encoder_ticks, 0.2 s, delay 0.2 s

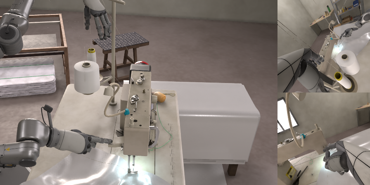R joints 72 18 -60 63 -89 33 -138, 671 248 142, -28 77 -57, 94 34 0, 0, tips 27 86 102, 31 119 131, 5 43 75, -10 41 63. L joints 60 147 -57 113 -45 57 167, 344 503 375, 0 0 -100, -100 0 0, 104, tips 9 10 133, 25 -112 135, 6 -113 135, -11 -113 131. Torso joints 581. Camera 1454 -293 936, -61 59 -53, 67 74 5
2869,2250,1370,2761,1041,2418,481,0,27,86,102,31,119,131,5,43,75,-10,41,63,2731,3721,1396,3336,1536,2700,3954,104,9,10,133,25,-112,135,6,-113,135,-11,-113,131,581

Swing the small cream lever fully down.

2857,2248,1367,2759,1038,2410,473,0,27,85,102,31,119,131,6,43,71,-10,41,63,2730,3720,1396,3335,1536,2700,3953,104,9,10,133,25,-112,135,6,-113,135,-11,-113,131,581
